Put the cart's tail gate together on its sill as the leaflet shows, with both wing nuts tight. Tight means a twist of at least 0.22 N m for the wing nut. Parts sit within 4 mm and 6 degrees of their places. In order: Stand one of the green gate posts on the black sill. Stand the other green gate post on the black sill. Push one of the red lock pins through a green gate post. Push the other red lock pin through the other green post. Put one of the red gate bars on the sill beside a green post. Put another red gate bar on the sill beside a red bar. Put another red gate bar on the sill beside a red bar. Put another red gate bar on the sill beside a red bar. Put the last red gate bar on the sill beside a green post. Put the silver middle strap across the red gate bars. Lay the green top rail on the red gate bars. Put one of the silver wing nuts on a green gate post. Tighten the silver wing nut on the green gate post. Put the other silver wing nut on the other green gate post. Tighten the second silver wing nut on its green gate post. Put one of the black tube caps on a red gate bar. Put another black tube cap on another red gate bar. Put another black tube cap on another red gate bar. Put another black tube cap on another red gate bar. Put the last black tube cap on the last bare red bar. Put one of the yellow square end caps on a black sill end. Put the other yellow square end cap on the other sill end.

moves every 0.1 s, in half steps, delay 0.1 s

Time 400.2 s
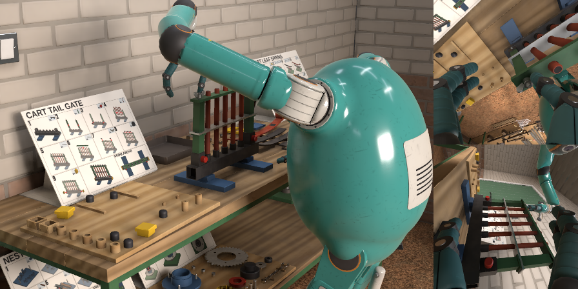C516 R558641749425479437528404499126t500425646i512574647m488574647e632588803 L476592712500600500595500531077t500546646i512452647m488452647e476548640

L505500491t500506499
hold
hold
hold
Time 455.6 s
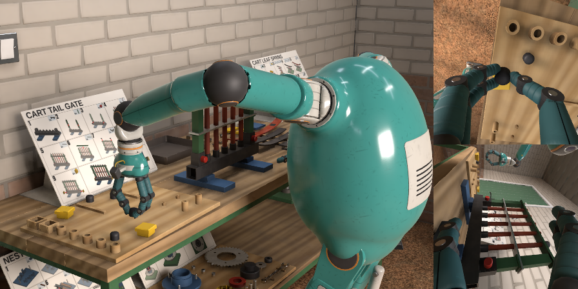C516 R558641749425479437528404498126t500425646i512574647m488574647e632587802 L448643608499600500410499543012t500513645i512485646m488484646e504559564

L523434560501510498500
L523434557500510500500
L525436554498510499500
L527436556500510497500
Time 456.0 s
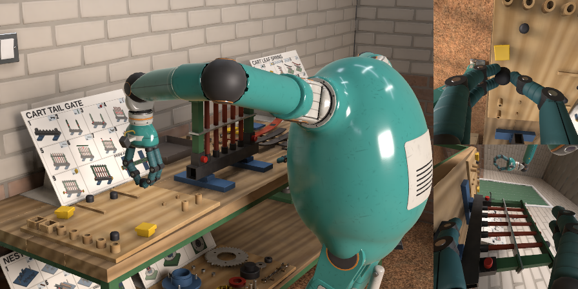C516 R558641749425479437528404498126t500425646i512574647m488574647e632587802 L454628621499600500413499550012t500513645i512485646m488484646e503558565

L526436557501510498500
L526442560500510500500
L525444564500508500500
L524448569501506498500
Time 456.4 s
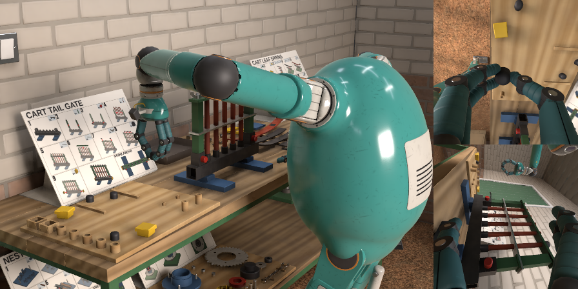C516 R558641749425479437528404498126t500425646i512574647m488574647e632587802 L460615633499600500417500556012t500513645i512485646m488484646e499557569

L524454571e463482545
L526458576
L528460577500500500500
L529466575
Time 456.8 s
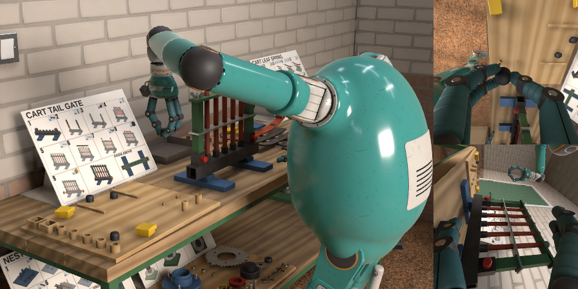C516 R558641749425479437528404498126t500425646i512574647m488574647e632587802 L465605649500600500418500558011t500513645i512485646m488484646e492554578

L531460576e469476563
L523468560
L510486529
L503498505
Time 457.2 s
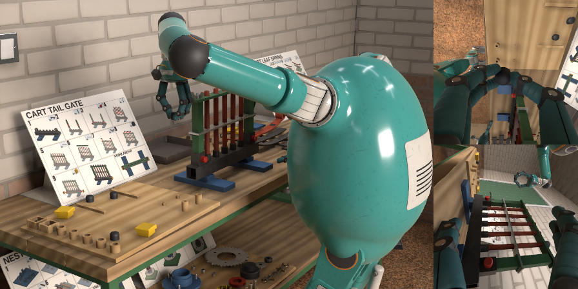C516 R558641749425479438528404499126t500425646i512574647m488574647e632587802 L471598663500600500418500558011t500513645i512485646m488484646e485549590

hold
hold
hold
hold
L497500500
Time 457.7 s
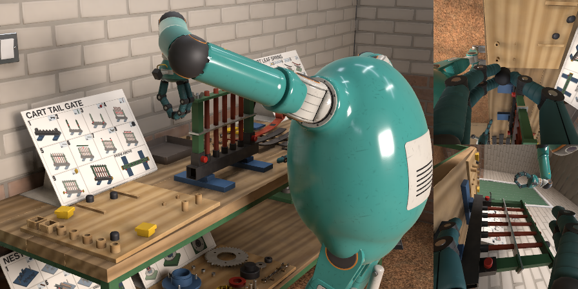C516 R558641749425479437528404498126t500425646i512574647m488574647e632587802 L471598663500600500418500558011t500513645i512485646m488484646e485549591

hold
hold
hold
L510484532
L522468565t500483493i500515494m500515494
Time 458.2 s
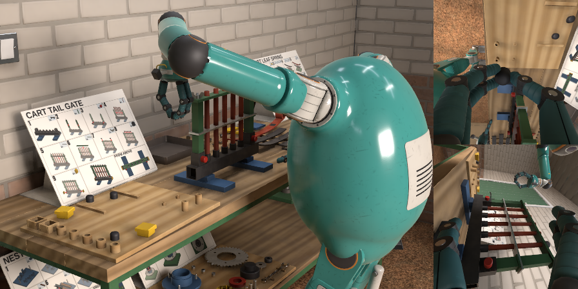C516 R558641749425479437528404498126t500425646i512574647m488574647e632587802 L470598663500600500418500558011t500513645i512485646m488484646e485549591

L529462578
L531462576e488470572
L532464575
L533468576
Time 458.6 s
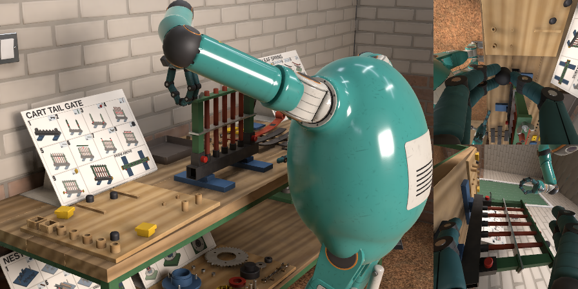C516 R558641749425479438528404499126t500425646i512574647m488574647e632587802 L476590678500600500418500558011t500513645i512485646m488484646e481544605

L533474576
L533482576
L536490576e505480576
L539496578
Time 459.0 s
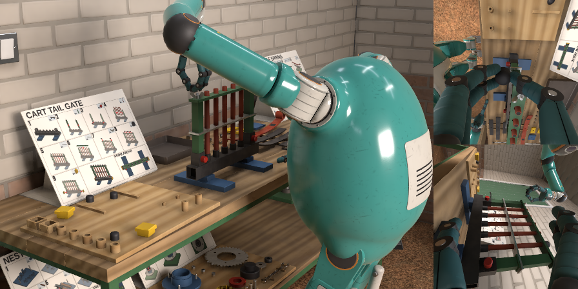C516 R558641749425479437528404498126t500425646i512574647m488574647e632587802 L483584695500600500418500558011t500513645i512485646m488484646e480540622

L538500577
L536498576
L536500576
L538500577
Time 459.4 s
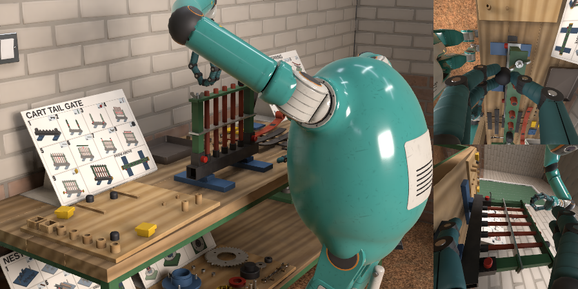C516 R558641749425479437528404498126t500425646i512574647m488574647e632587802 L491584712500600500418500558011t500513645i512485646m488484646e482537639

L537502579
L536502583
L537502582
L538502580
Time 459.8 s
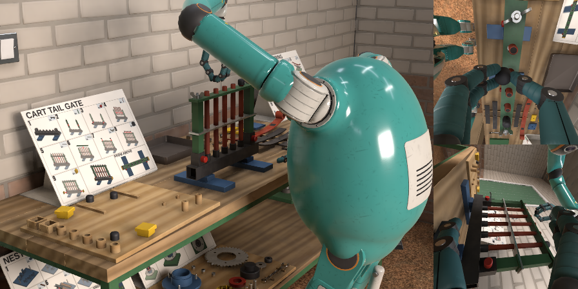C516 R558641749425479437528404498126t500425646i512574647m488574647e632587802 L499584730500600500418500558011t500513645i512485646m488484646e488537657

L534504572
L530506561
L525508546
L519508536
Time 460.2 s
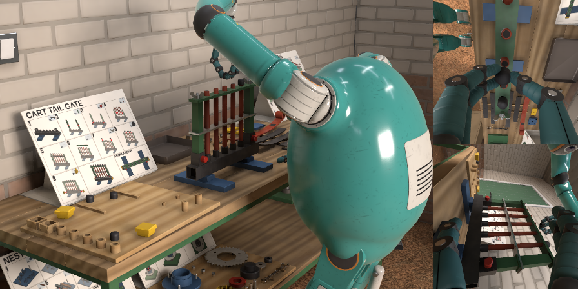C516 R558641749425479437528404498126t500425646i512574647m488574647e632587802 L507585745500600500418500558011t500513645i512485646m488484646e496538672

L514508524
L511510514
L506508508
L503504505
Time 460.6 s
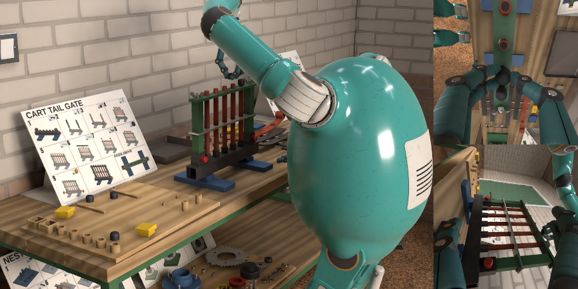C516 R558641749425479437528404498126t500425646i512574647m488574647e632587802 L510587751500600500418500558011t500513645i512485646m488484646e500540678

hold
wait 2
L500500500
L502502501
L503504503500500497500
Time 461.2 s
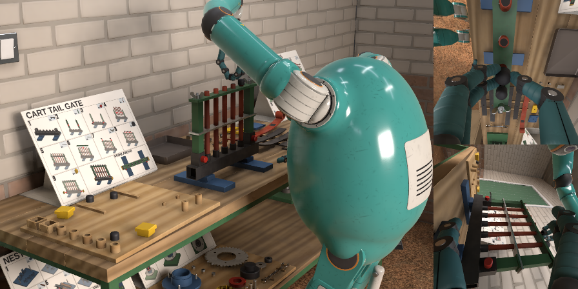C516 R558641749425479437528404498126t500425646i512574647m488574647e632587802 L511587752500600500418500558011t500513645i512485646m488484646e501540679

L502506501498500496500
L502506501498500496500
L503506503498500496500
L503506503499500494500
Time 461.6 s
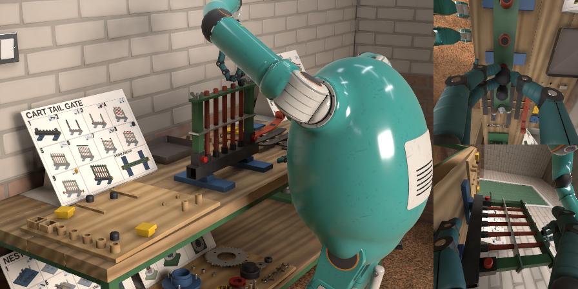C516 R558641749425479437528404498126t500425646i512574647m488574647e632587802 L511588752503600499418503558011t500513645i512485646m488484646e501541679

hold
L502502501
hold
L500502500
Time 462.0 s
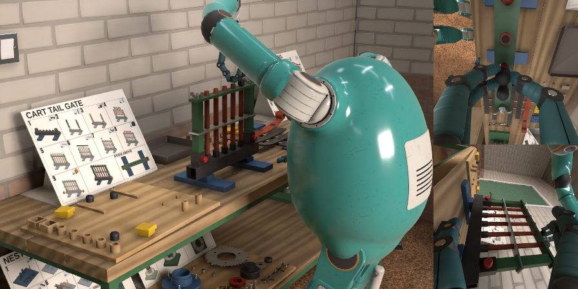C516 R558641749425479437528404498126t500425646i512574647m488574647e632587802 L512589753505600499418504558011t500513645i512485646m488484646e501542680

hold
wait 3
L500502500
L500504497
L500506497498500499500
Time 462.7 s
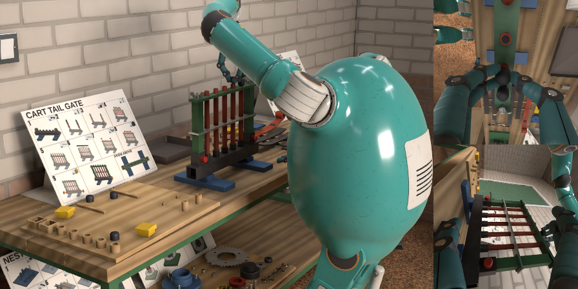C516 R558641749425479437528404498126t500425646i512574647m488574647e632587802 L512590753505600499418504558011t500513645i512485646m488484646e500542680

hold
L500504500
L502504501
L500506500
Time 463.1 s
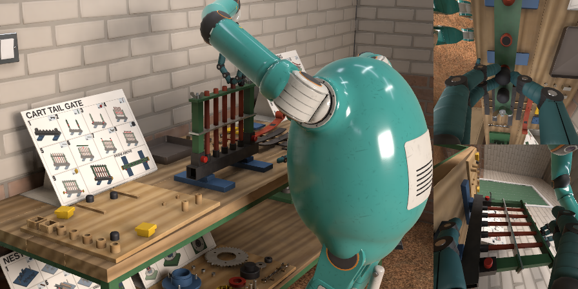C516 R558641749425479437528404498126t500425646i512574647m488574647e632587802 L512591752505600498418505558011t500513645i512485646m488484646e500543680

L500506500
L500504500
L500502500
L500502500
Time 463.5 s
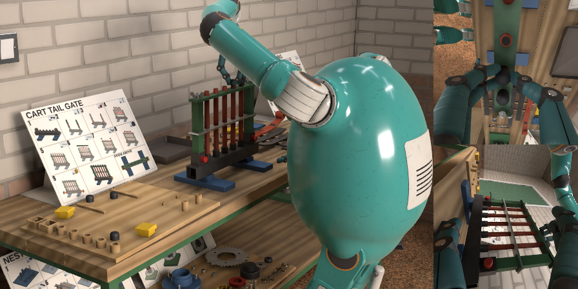C516 R558641749425479437528404498126t500425646i512574647m488574647e632587802 L512592752505600498418505557011t500513645i512485646m488484646e500543680

L500504500
hold
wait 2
L502500501
hold
